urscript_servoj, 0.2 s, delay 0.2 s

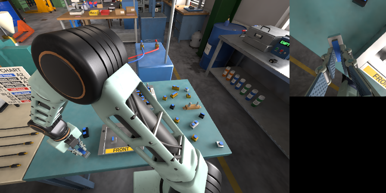R joints -56 35 12 105 -11 41 15, 235 437 90, 0 -1 -100, 85 -53 1, 12. Torso joints 414. Base. Camera 0 130 701, 69 -6 -72, -8 -100 0
servoj([-0.9754, 0.6114, 0.2032, 1.8371, -0.1839, 0.7200, 0.2688])
rq_move(232)
set_torso([0.414])
set_base([0.000, 0.000, 0.0000])

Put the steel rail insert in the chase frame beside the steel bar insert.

servoj([-0.8827, 0.5108, 0.0754, 1.9133, -0.0541, 0.7302, 0.5295])
rq_move(255)
set_base([0.000, 0.000, -0.0002])
